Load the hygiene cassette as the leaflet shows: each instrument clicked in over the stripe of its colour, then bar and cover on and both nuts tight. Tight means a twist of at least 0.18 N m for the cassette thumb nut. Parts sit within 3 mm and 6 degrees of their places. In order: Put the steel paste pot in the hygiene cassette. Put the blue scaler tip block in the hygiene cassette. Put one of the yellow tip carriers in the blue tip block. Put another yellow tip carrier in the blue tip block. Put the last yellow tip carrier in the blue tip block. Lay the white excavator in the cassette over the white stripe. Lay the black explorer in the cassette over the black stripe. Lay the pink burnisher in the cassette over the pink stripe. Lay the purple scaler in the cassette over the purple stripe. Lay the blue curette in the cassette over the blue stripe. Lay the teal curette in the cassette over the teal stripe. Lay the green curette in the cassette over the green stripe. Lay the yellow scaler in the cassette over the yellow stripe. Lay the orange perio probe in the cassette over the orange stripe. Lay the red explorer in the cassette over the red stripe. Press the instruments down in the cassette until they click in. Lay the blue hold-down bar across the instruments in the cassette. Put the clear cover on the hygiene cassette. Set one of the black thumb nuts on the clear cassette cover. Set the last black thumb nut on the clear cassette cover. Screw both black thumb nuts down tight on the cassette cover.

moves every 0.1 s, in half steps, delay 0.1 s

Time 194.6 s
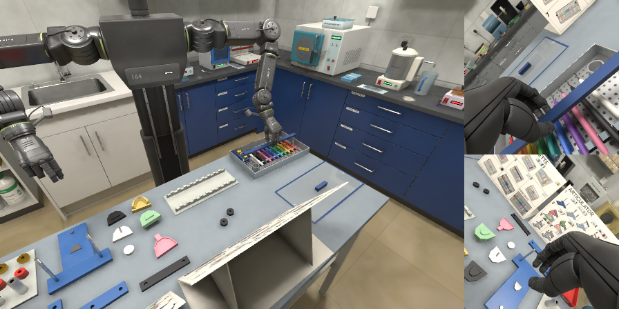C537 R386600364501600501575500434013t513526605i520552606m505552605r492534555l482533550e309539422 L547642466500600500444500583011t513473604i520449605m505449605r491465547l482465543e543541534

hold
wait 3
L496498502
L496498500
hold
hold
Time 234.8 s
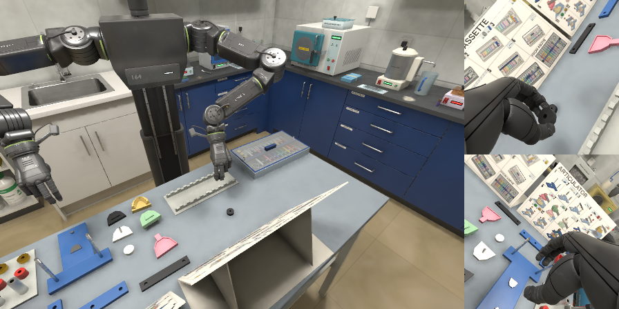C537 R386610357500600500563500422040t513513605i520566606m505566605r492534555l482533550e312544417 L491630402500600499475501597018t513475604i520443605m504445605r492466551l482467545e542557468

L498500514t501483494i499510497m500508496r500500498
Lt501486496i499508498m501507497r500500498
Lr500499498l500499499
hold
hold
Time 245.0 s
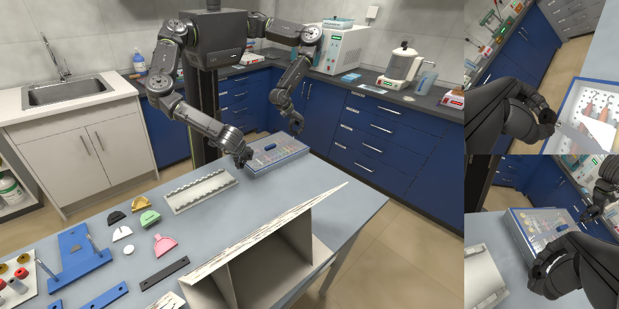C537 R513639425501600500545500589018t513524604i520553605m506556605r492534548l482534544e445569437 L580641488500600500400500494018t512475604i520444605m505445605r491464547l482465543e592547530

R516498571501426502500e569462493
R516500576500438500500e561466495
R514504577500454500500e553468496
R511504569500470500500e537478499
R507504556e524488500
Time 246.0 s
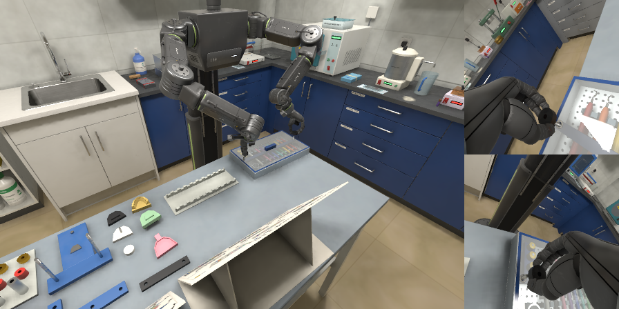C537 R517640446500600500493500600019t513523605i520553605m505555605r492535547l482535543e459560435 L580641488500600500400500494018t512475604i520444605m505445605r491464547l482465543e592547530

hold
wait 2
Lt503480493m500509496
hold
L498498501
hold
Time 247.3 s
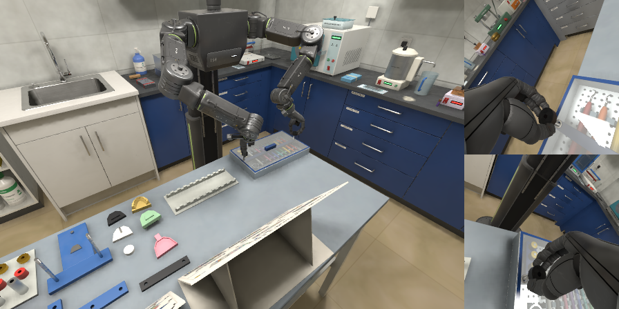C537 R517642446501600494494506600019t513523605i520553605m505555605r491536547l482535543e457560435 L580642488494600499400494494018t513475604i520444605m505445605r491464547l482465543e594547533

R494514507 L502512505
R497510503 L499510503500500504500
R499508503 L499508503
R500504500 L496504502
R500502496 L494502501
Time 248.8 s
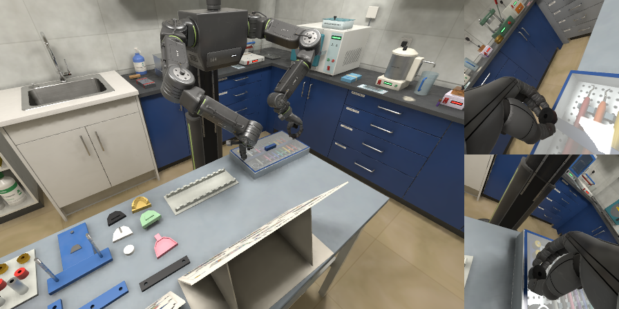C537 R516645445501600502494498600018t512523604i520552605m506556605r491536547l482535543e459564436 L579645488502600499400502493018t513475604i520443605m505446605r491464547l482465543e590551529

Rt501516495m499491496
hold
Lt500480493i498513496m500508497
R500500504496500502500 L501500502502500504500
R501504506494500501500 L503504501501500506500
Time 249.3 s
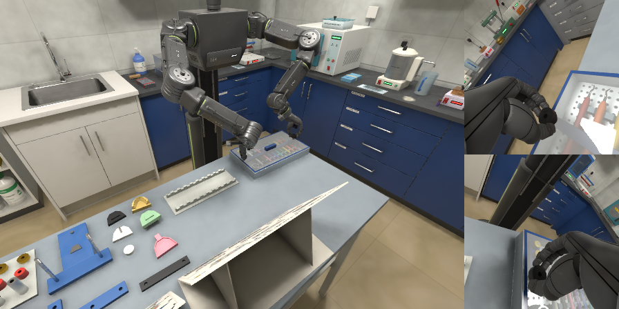C537 R516645445501600503494497600019t512523604i520552605m506556605r491536547l482535543e459564436 L579645488503600499400503493018t513475604i520443605m505446605r491464547l482465543e590551528

R501506506 L503506501
R500508504496504502500 L503508501499504503500
R499506503498524501500t502517495m499491496 L502506504500524500500
R500504504498550501500t502519494i498492498m499490496e466498493 L502504504500550500500e511484510
R500502504500582500500t501517495i498493498m500491497 L502500504500582500500e528484538
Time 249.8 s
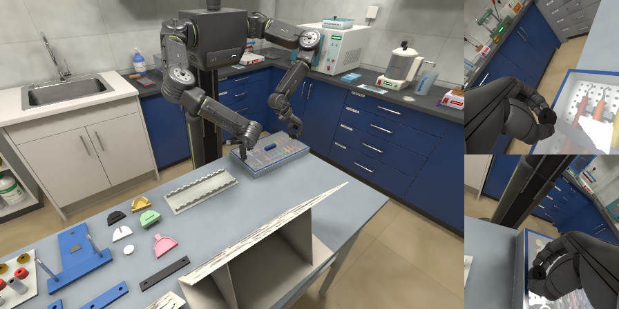C537 R516646446500600500497500600018t513523604i520552605m505555605r491536547l482535543e459564436 L579647488500600500400500496018t512475604i519444605m505445605r491464547l482465543e590551529

R500500504500606500500t500516495i499494498m500492497 L502498504501606502500e546502580
R502500504500622500500 L502498504501622502500e556520615
R502498504500628500500t501519494i499493498m500491497 L502498504500628500500t503480493i499512496e555530640
R502498504501622497500t501521493i498492497m500490496 L502498504497622499500e542532634
R503498503501610497500t501523492i498491497m499489496 L502500504497610499500e530530622
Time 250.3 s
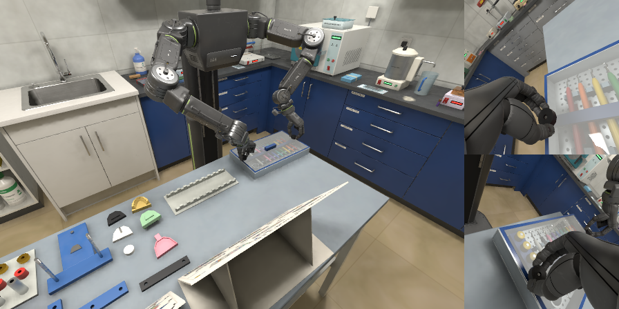C537 R516647446498600499559502581018t513523604i520552605m505555605r491536547l482535543e445562434 L580647488499600501419499559018t511475604i519444605m505445605r491464547l482465543e598552544

R503500501500598496500m499489496 L501500502497598499500e519522597
R501498502501578497500e530432484 L501500502497580499500
R500498504503560497500e512464492 L501498502498564501500e507500541
R501498506505548496500e474516505 L501500502498552501500
R502498504503544497500 L499498503498546501500
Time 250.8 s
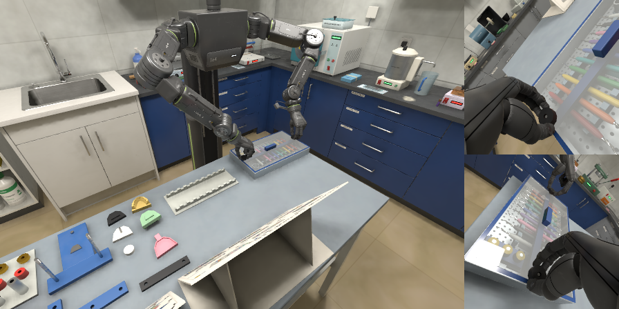C537 R517647446499600499595501530018t514523604i520552605m505554605r491536547l482535543e443551432 L580647488500600500469500595018t512475604i520444605m505445605r491464547l482465543e602555561

R501498502501544497500 L498498501498542501500e503490507
R503498501497546499500 L498498501500544500500
R503498501498566501500e449578533 L498500501501564502500
R503500501498592501500 L497500499500592500500t503482494i498511497m500507498
R501498497497612499500t505523492i499494498 L497498497498610501500t503486495i499510497m500505498
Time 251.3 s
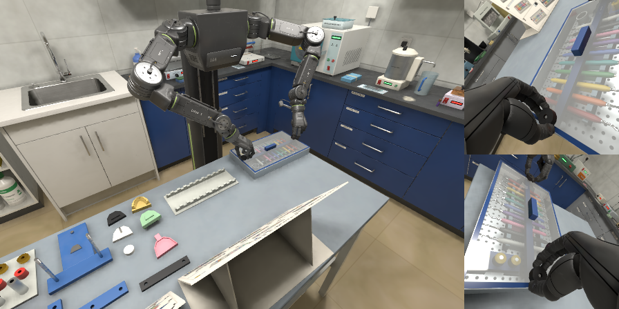C537 R517647447500600501600500500018t510522604i519550605m505555605r491536547l482535543e432562436 L580647488500600500501500600018t512475604i520444605m505445605r491464547l482465543e603552562

R500498496497620499500e495588544 L499496498498616501500t504483494m500506498e480448406
R500498496497624497500 L500496500500620500500t505479493i499510497m500506498e478478420
R501498497497630499500 L499498503504626498500t505476492e479514444
R499498498497618499500 L499500503505616498500e481534456
R504498505499594498500t506523492m500488495e570526506 L500500504505590498500t503476492e484538470
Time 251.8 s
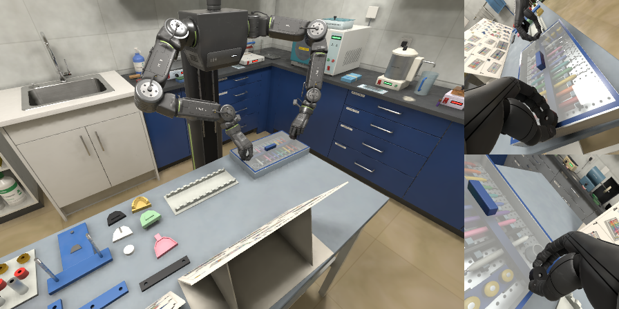C537 R518647446500600501572501431017t511523604i519550605m505555605r491536547l482535543e430578443 L580647487499600498570502571018t513477605i520446604m505448605r491464547l482465543e600544547

R503500507500568500500e601452462 L500500504504566498500e487534480
R500500504498552501500e627394437 L499500503504550498500e489532485
R496498500497544503500e637374439 L499500503502544499500
R494498496497544503500t508520493i499492498m499484494e631384459 L499500503500540500500e489530485
R496498495498546505500e623402481 L497500503500542500500e487532482
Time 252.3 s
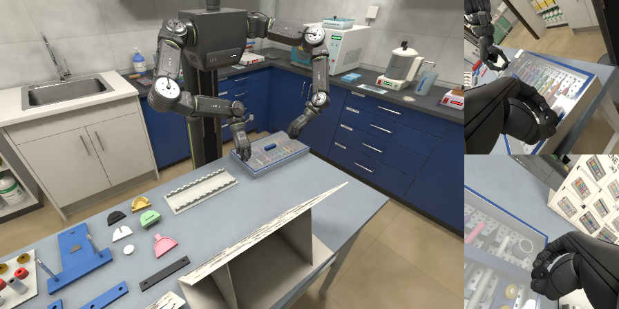C537 R518647447503600502531501405017t509525604i520551605m506558605r491537547l482535543e448571438 L580647487500600500596500529018t513476605i520445605m505447605r491464547l482465543e598550543

R496498495498568505500e641406503 L496500502500564500500t501478492i499511496e478540470
R496498495500592504500e653418524 L496500502500590500500
R496498495498604505500e637432533 L496500502500600500500
R497498497498598505500i498490496e608452535 L499498503500594500500
R496498500497570503500 L497498503502568499500
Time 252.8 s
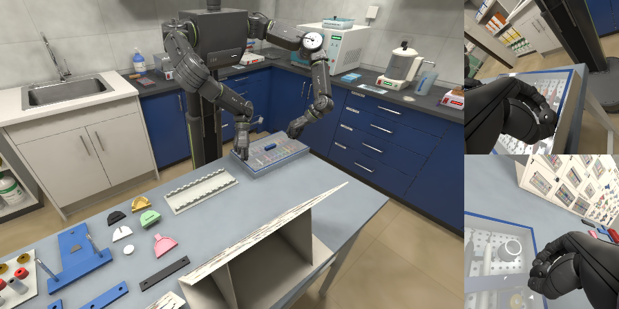C537 R518647446502600501485501401017t514525604i520552606m505556605r491537547l482535543e473554438 L580647487500600500599500484018t512475604i520444604m505446605r491464547l482465543e594556537

R496498502499540503500 Lt503480492m500508497
Rt501520493m500488495e519494509
R499498503t500518494i498491497m500489496 L499498503
Rt499514496i498493498m500491497
Rt498514496
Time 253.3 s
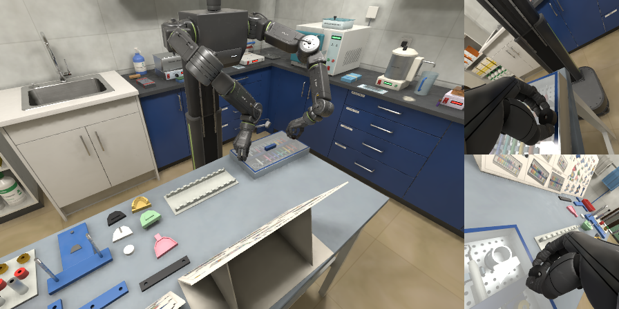C537 R517647445501600500456500410016t516525604i520552605m505555605r491537547l482535543e482550441 L580647487500600501590500456018t512475604i520444604m506446605r491464547l482465543e590557531

Rt499511497i499494498m500493497 Lt503484495i498509497m499506498
Rt500505499i500498499m500497499 Lt501494498i499504499m500502499
R499498503t501500500i501500500m500501500 L499496503t500501500i500499500m500499500
R499496503t500499500i500501500 Lt500501500
R499496503500498500500t500498500i500502500m500501500 L499494503499498498500t500501500i500498500m500498500
R499496503500476500500t500498500i499502500m500502500 L499496503499476498500t500502500i500498500m500498500
R499496503500448500500t500495500i499506500m500505500r500500501l500500501 L499496503500448500500t500506500i500495500m500494500r500500501l500500501
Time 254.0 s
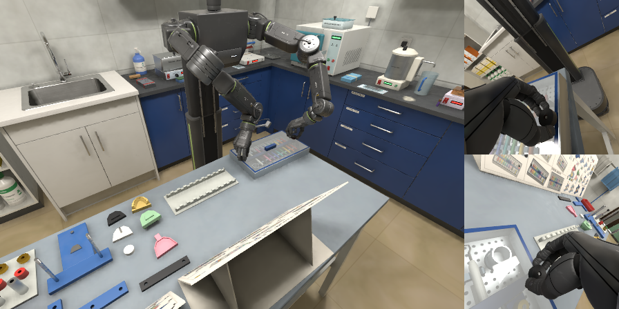C537 R517647446500600500456500410021t516522605i520555606m504557605r491537547l482535543e482550441 L580647487500600501590500456022t511478604i520442605m505444605r491464547l482465543e590557531

R499498503500412500500t498492500i500510500m500509500r500499503l500499503 L499498503498412501500t501509500i500492500m500491500r500502503
R498498505500384500500m501506500r501497504e441492471 L499498503498384501500m500493500r501503503l500502504
R499500507500366500500t498495500r500499503l501498504e399510460 L500498504498366501500i500498500r501502504l500501503
R497498508500358500500t498498500r500498503l500500503e362524454 L500496504498356501500r500500505l501502503
R496498506501354497500r500498503e342528461 L499494503498352501500l501501503
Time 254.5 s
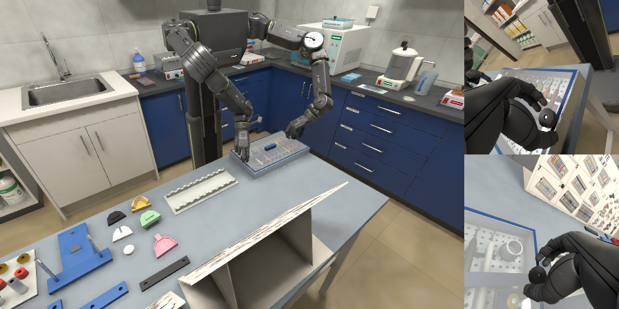C537 R518647446499600501510501400038t514514605i520565606m505565606r492534550l482534546e475548437 L580647488501600501600499509039t512486604i520434605m505435605r492467551l481466546e597555542

R495498502500356496500r500499503l500500501e339528473 L497494503498354501500r500500502l500500501
R494496501498372496500l500500501e362520485 L497494503496372502500r500500502l500500501
R493496499498394496500r500501502l501499502e396512493 L497496503496394502500l500500501
R495498498498412496500e429506499 L499496503496412502500
R497498499500422496500e452500500 L499498503498422501500l500500501e497472484
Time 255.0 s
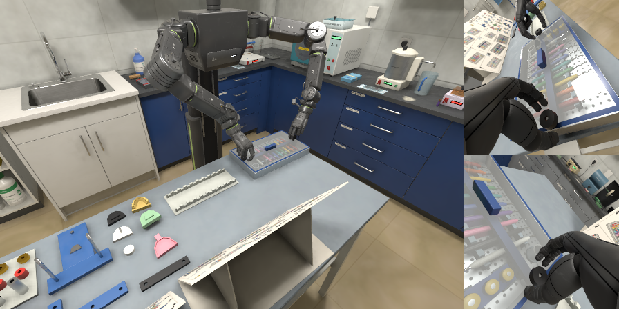C537 R517646447499600500584501446039t513513605i520565606m505565605r492533554l482533549e449552432 L580646488501600501554499584039t512487604i520435605m505435605r492466555l482467549e602546553

R497500499501412497500e477484497 L501498502498412501500e498490496
R498498501501390497500 L500500504500392500500e502524514
R500496500501374497500 L501502506502374499500e504556533
R500494500501366497500e590440500 L500502509502366499500e498594545
R499494498502364499500 L501502513504362500500e489604529
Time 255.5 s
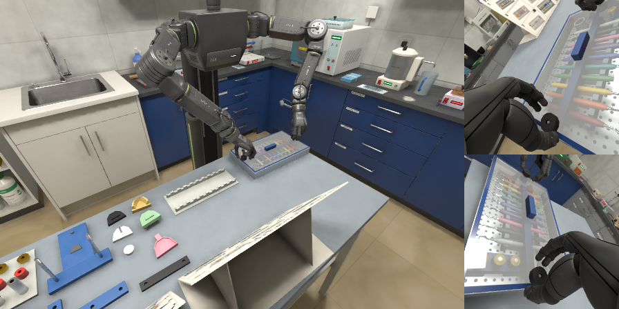C537 R517647447500600500600500508039t513514605i520565606m505565605r492534555l482533550e447547431 L580646487499600498492502600039t512487604i520435605m505435605r492466556l482467550e602545553

R495496498501360502500e574498509 L501500513503360501500e479594496
R493498499500356504500e558532512 L500498509502358499500e468576457
R491500495498356505500e546560515 L495498504502358499500e461538412
R490502493498364505500e543570518 L492498501501364497500e454482367
R492502492497382503500e542568521 L496496500498380496500e450446354
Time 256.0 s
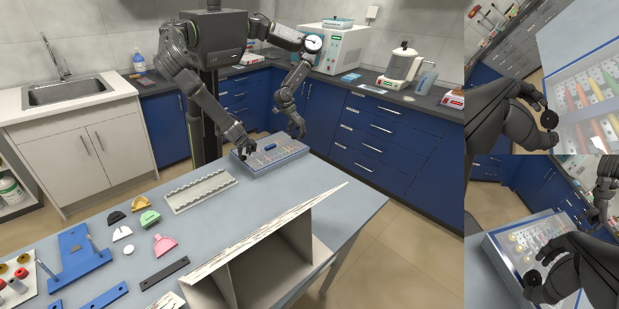C537 R518646447502600501544499590040t513513605i520565606m505565605r492534555l482533550e461549433 L580646488498600500410498545039t512487604i520435605m505435605r492466556l482467550e597561547

R493502494499410503500e539550520 L502494499499406494500e456438375
R497500497499444503500e531530515 L504492498499440494500
hold
L500496500499488498500
hold
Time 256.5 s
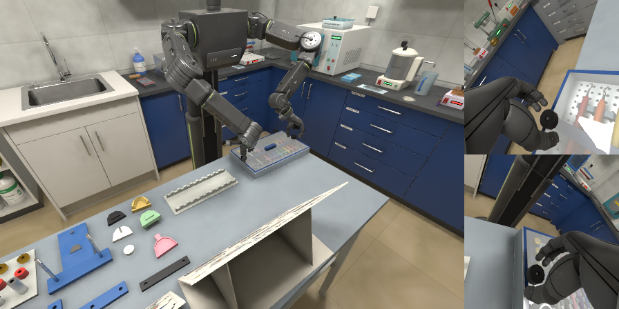C537 R517647446500600500496500600039t513513605i520565606m505565605r492534555l482533550e466555435 L580646488500600500400500496039t512487604i520435605m505435605r492466556l482467550e592553532

L500498500
hold
hold
hold
hold
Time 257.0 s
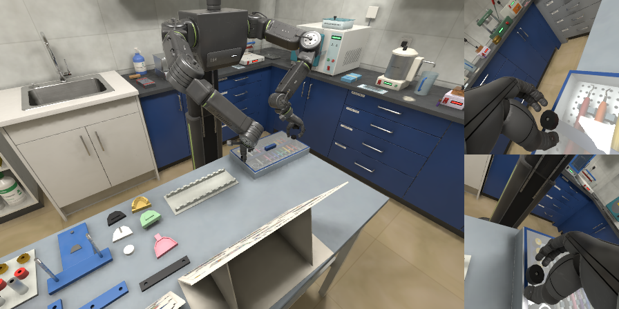C537 R517647446500600500496500600039t513513605i520565606m505565605r492534555l482533550e466555436 L580646488500600500400500495039t512487604i520435605m505435605r492466556l482467550e591553531

L498498501
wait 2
R496498502t500505500i500494500m500495500 L498502501t500495500i500504500m500505500
R494496501 L498504501501500502500
R494498501t500505500i500494500m500494500 L498504501m500505500
Rt500505500i500494500m500494500 Lt500496500i500503500m500505500
R496500502t500504500i500494500m500494500 L498502501i500503500m500505500
R496502502t500504500i500494500m500494500 L501504502t500497500i500503500m500505500
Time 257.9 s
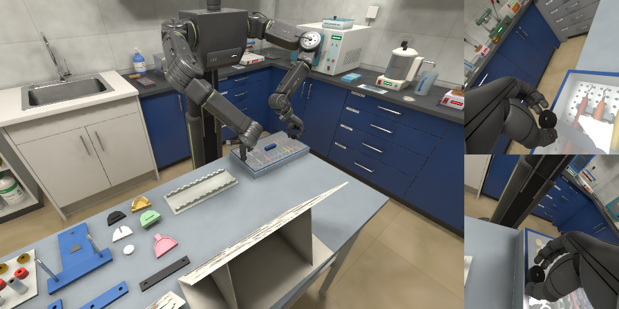C537 R516646446500600500496500600027t513519605i520558606m505558606r492534555l482533550e466555435 L580647488500600500400500495029t512482604i520440605m505441605r492466556l482467550e591553531

Rt500500499i500494500m500499500 Lt500497500i500503501m500505500
Ri500494500 L499504503t500497500i500503501m500499500
R498502501499504498500t500507499i499497499m500496499 L499502503500506500500t500501500i500504500m500499500
R498502501499514498500t501515497i498495498m500492497r500501498l500500498 L498502501500514500500i499506500
R500502500500534500500t502518495i498494497m500490496r500500497 L499500503500534500500t500499500i499502500m500501500
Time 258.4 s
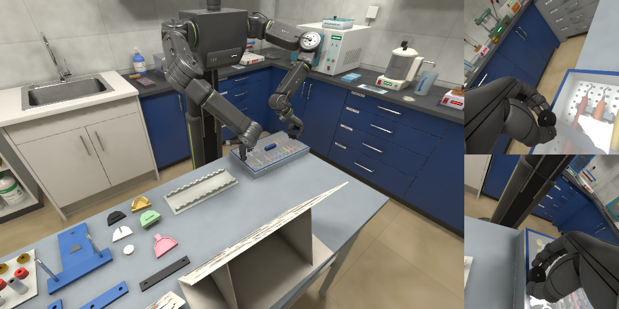C537 R516647446500600500496500600021t512520604i521551606m505556606r492534555l482533550e465555435 L580647488500600500400500496023t513479604i520444606m505443605r492466556l482467550e591554531

R501500502500556500500t503519495i498492497m499489496l501500498 L498500501500556500500t501492499i499504499m500504499r500500499e511480510
R501500502500584500500t502520494i498490496m499488495r500500498l501500498 L498500501500584500500t501487497i499506498m500507498r500500497l501500498e527486541
R501500502500606500500t502522493i498489496r500500498 L498500501500606500500t500490498i499505498m500505498e541502578
R501500502500620500500r500500498l500500498 L499498503498620501500t500488497i499506498m500505498e550524618
R501500502500628500500r500500498l500500498 L499498503498626501500t500487497i499507498m500506498r500500498l501500498e547532636
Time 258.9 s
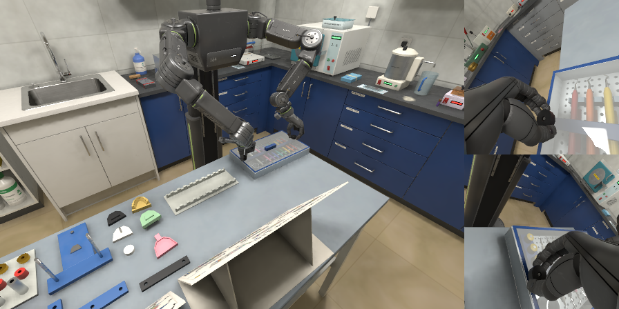C537 R516647446500600500534500594018t513523604i520552605m505555605r492534552l483533547e457554433 L580648488500600501406499534019t513478604i520446605m505445605r492466553l482467548e595552536

R501500502499632498500t501521493r500500498 L499498503498630501500t500485495m500507497r500500498e539528636
R501500502501630497500 L501498502497628499500t501483494i499509497m499508496r500500498l500500498e527512610
R501500502503614497500r500501498l500501498 L501498502497614499500t501481494i499510497m499510496r500500498l500500498e517502578
R500500500501596497500e519464498 L501498502497598499500t501481493r500500498
R499500498499582498500 L503498501497582499500r500500498l500499498e508482523
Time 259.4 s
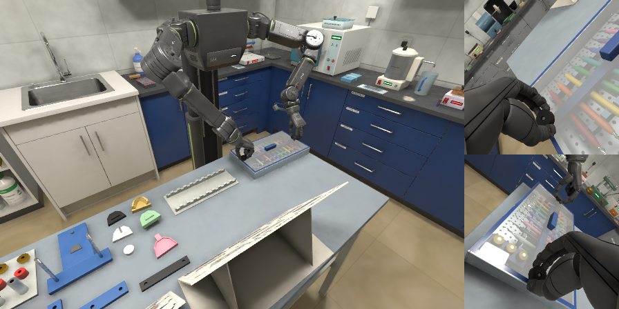C537 R517647446500600500593500537018t513522604i519551605m505554605r492534549l482533544e451545431 L580648488500600502462498593018t513477604i520446605m505445604r492466551l482467546e602556558

R498500496498582501500t501523492i499492497r499501499l500501499e491506500 L500498500498582501500t500480493r500499498
R499500498498596501500e468538501 L499498498498596501500
R499500498501612502500e446574506 L499498498498610501500
R497500497501622502500e447598515 L501498497498620501500e482440405
R494500496501626502500 L501496497498624501500r499499499l500499499e478468416
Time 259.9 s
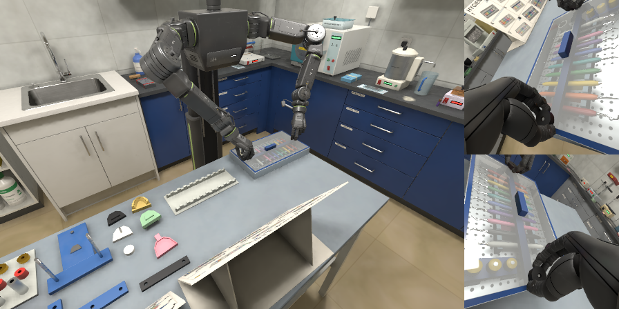C537 R517647446501600500597499477018t512521605i520550605m505553605r491535547l482535543e448548431 L579648488501600500523499597018t512477604i520448605m504446605r492466548l482466544e603548556

R494500496501628502500 L500498500503628501500e478504435
R495500498499628503500 L501498502504628498500i499506498m500506498e480530454
R496500502498624501500e558560522 L500498504505624498500e479552463
R496502506500620500500e616500514 L500498504503620497500t500477492m500506497r500499499e476564465
R495502504500620500500e665442517 L499500503503620497500e467562451
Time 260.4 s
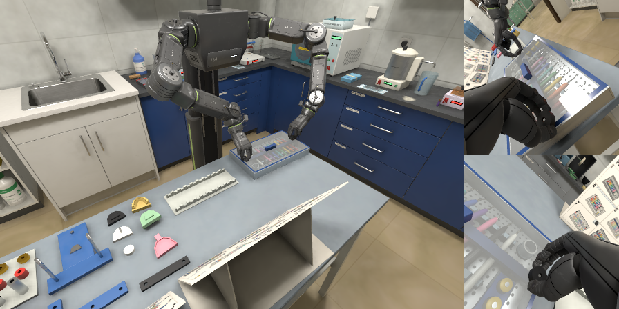C537 R517647445500600501548501412018t512522604i520550605m505554605r491535547l482535543e449563435 L579648487499600499588501548018t514478604i520448605m504447605r491465547l482465543e599548544

R494500501498622501500e682416524 L499500503503622497500
R493498499496616502500t504519494i498490497m499485494r500501499e654424532 L499500503502612499500
R493498499497602503500e611452534 L498498501502598499500t499479493i498508497m500508497
R492498501496570502500 L496498500502568499500
R495498502499540503500
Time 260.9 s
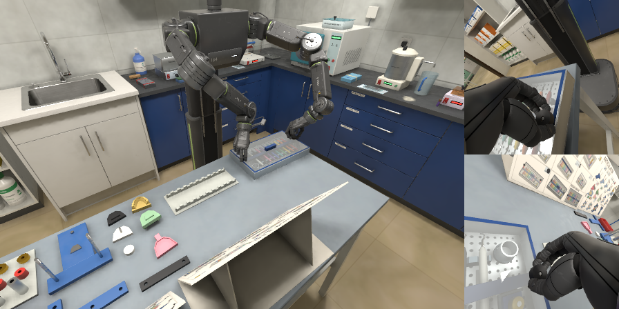C537 R517647445501600501473501404017t513524604i520552605m505555605r491536547l482535543e476552439 L580648488500600500596500473018t513476604i520447605m504445605r491464547l482465543e593556534

Rt500520493m500488495
hold
R495500504500502500500
hold
hold
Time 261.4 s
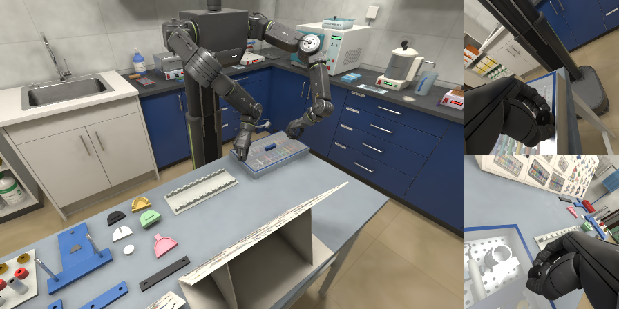C537 R517647445500600500457500410017t515523604i520552605m505555605r491536547l482535542e480551440 L580648488500600500590500457018t513477604i520447605m504445605r491464547l482465543e590556531

R495498504t498516495i499491497m500490497 Lt499484495i499507498m500508497
Rt499506499i500497499m500496499 L494496501t500494498i500503499m500503499
R497496503t500499500i500501500m500501500 Lt500501500i500499500m500499500
R497496503500496500500t500499500i499501500 L494494501500496500500t500501500
R497496503500474500500t500498500i499502500m500502500e502488499 L496494500500474500500t500501500i500498500m500498500
R499498503500446500500t499498500i499502500 L496494500500446500500t499501500i500497500m500497500
R499498503502410499500t499495500i500506500m500505500r500500501l500500501 L498496501499410498500t499503500i500494500m500494500r500500501l500500501e539502568
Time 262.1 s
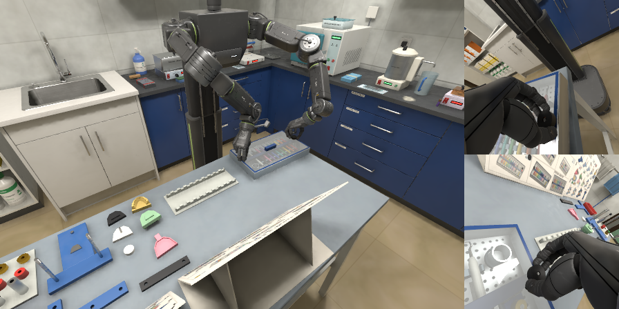C537 R517647445500600500462500407023t515521604i520555606m505557606r491536547l482535542e480551440 L580647488500600500593500463023t513481604i520445605m504444605r491464547l482465543e591556531

R499498503502382499500t499492500i500511500m500508500r500499503l500499503e437492471 L499496503499382498500t499507500i500491500m500492500r500501503l500500502
R498498505502364499500t499494500i500509500r500497504l501498503e390512459 L501498502497364499500t500507500i500492500m501494500l501502503
R498498505500356500500t499496500r500499505l501499504e356528457 L501496502498356501500t500504500r500502505l501502504
R497498503499354498500t499499500e340528464 L500496500496354502500t500501500m501498500r500500504l500501502
R496498502498356496500r500500502l500500502e345524477 L498494501496356502500t500499500r500500503l500500502
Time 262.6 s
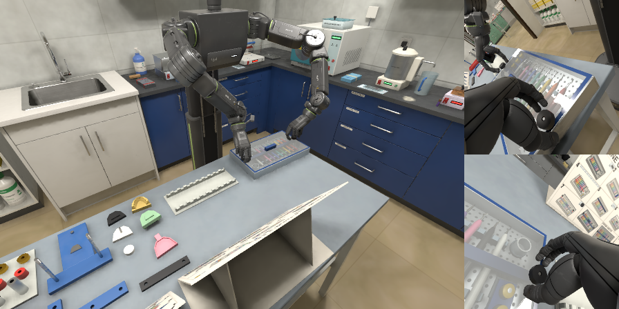C537 R517647446498600501549502413039t513513604i520566606m505565606r491534552l482533547e462551434 L580647487502600501587498549039t512487604i520435605m505435605r491466552l482467547e600552550

R496496500498376496500r500500502e370518488 L498496501496374502500r500500502
R495496498498396496500l500500501e402510495 L499496503497396503500r500500502l500500501
R495496498498416496500r500500502l500500501e432504500 L501496502497416503500l500500501
R497498499500422496500l500500501e454498501 L501498502498424501500r500500501l500500501e498474481
R498498501501410497500l500500501e483478497 L501498502497410499500l500500501
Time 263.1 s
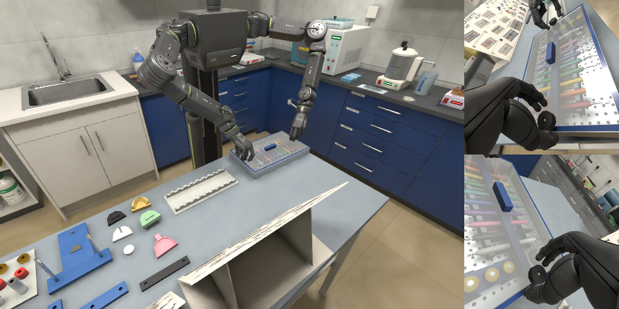C537 R517647446499600500592501462040t513513604i520566606m505565606r491534554l482533549e445553432 L579647487500600500538500592039t512486604i520435605m505435605r492466555l482467548e602545551

R499498503501388497500r500500501 L502500505499388498500r500501501l500500501e501518506
R501496502500370496500i500499500 L503500507502370499500e503556531
R502494499501360497500l501500501e594442500 L502500510504360500500l501500501e499596547
R499494498502356499500e588474505 L504502514504356500500
R493498499500354504500e568510509 L502502514504354500500
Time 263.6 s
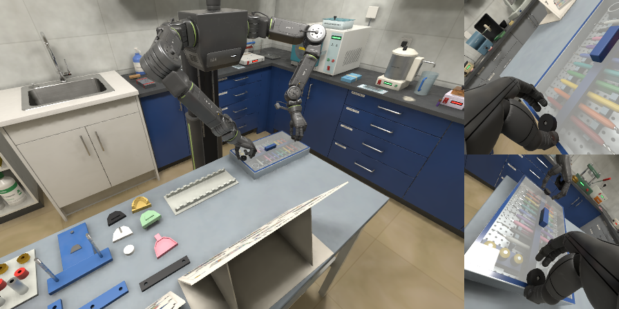C537 R518647447503600500593497538039t513513604i520565606m505565606r492534556l482533550e450545431 L580647486499600499462501592039t512486604i520435605m505435605r492467556l482467550e602549553

R486500498498352505500e551544512 L499500512502354499500e467570451
R486500493498354505500t498501500e547566516 L493498505502354499500e458530405
R490500491498366505500t498502500e544570520 L493498503502368499500e453482374
R492500492498386505500t499501500e549558522 L496496500501386497500e450452367
R494500496497422503500 L500492500500420496500e459454398
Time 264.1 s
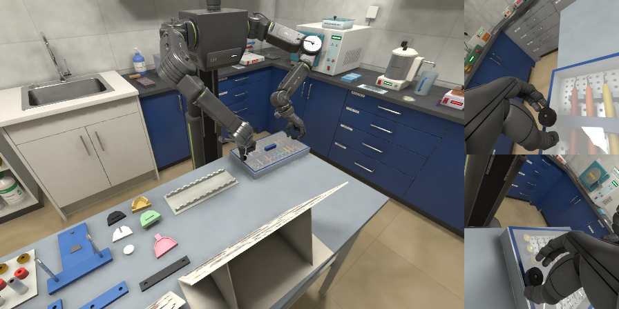C537 R517646446501600501522499598039t513514605i520565606m505565606r492534556l482533550e460551433 L579647488498600500403498523039t512486604i520435605m505435605r492467556l482467550e596560544

R497498499499456503500 L502492499499452494500e472470438
L500494500498478496500e484488470
hold
L500498500
hold
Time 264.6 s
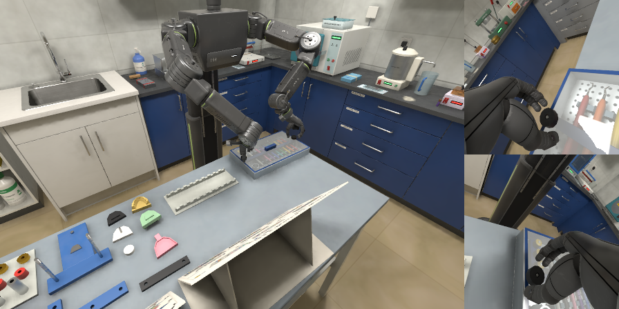C537 R516646446500600500496500600039t512514605i520565606m505565606r492534556l482533550e465555435 L580647488500600500400500496039t512486604i520435605m505435605r492467556l482467550e591554532

hold
hold
R498498501t500505500i500494500m501495500 L500500500t500496500i500504500m500504500
R496498500497500499500m501494500 L502500499t500495500
Rt500505500i500494500m500494500 Li500504500m500504500
R497500499t500504500i500493500m500494500 L500502500t500496500i500504500m500504500
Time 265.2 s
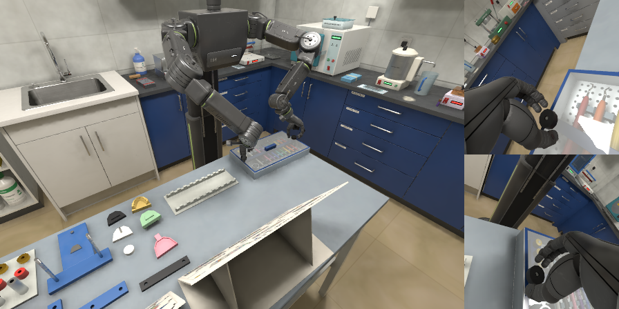C537 R516646446500600500496500600032t512517605i520560606m506561606r492534556l482533550e465555435 L580647488500600500400500496033t512484604i520438605m505437605r492467556l482467550e591554532

R498502501t500504500i500493500m500494500 Lt500497500i500504500m500504500
Rt500504500i500493500m500494500 Lt500496500i500504500m500504500
Rt500505500i500498499m500499499 L501502502i500504500m500504500
R498502501t501508498i499494498m500495498r500500499 Lt500501500i500504500m500504500
R498502501500506500500t502517495i498491497m499491496r500500497l500500498 L500502500500506500500i500504500m500504500
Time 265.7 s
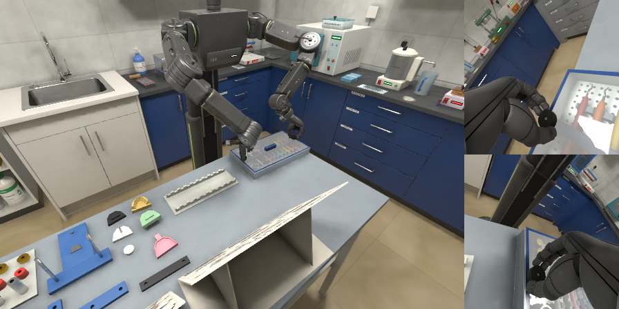C537 R516647446500600499496501600022t512521605i520554606m506556606r492534556l482533550e465555435 L580647487500600500400500496023t513480604i520444605m505444605r492467556l482467550e591554531

R499502503500514500500t503523492i498487496m499488495 L500502500500514500500i500500501m500504500
R499500503500534500500 L498500501500534500500i500499500m500502500
R499500503500556500500i498487495m500488495r500500498l500500498 L499500503500556500500t501492499i499503499m500502499r500500499e512480512
R499500503500582500500i498487496r500500498 L498500501500584500500t501486497i499506498m500504498r500500497l500500498e525484537
R501500502500606500500t502522492i498488496r500500498l501500498 L498498501500606500500t501488497e538498571
